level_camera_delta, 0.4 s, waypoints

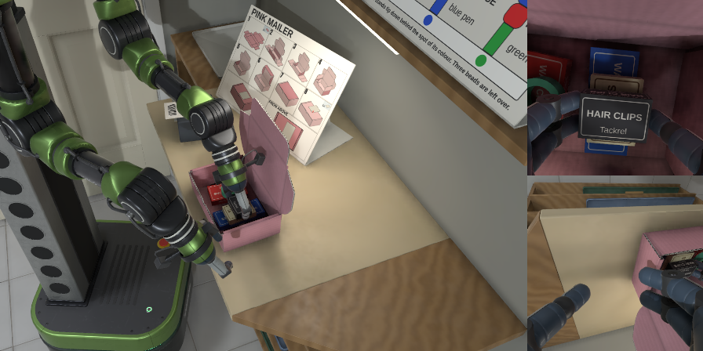R -81 830 616, 32 85 42, -52 -22 83, 43, tips 0 -31 145, 12 29 146, -12 29 146. L -50 908 817, 13 99 6, 42 0 -91, 54, tips 0 35 145, 12 -36 146, -12 -36 146. Base. Camera 961, 1 70 71, 100 -1 0

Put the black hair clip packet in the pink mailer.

R500500500500500500499t500501499i500499499m500500500 L493468501501502499501t500502500i500498500m500498500 B500500500
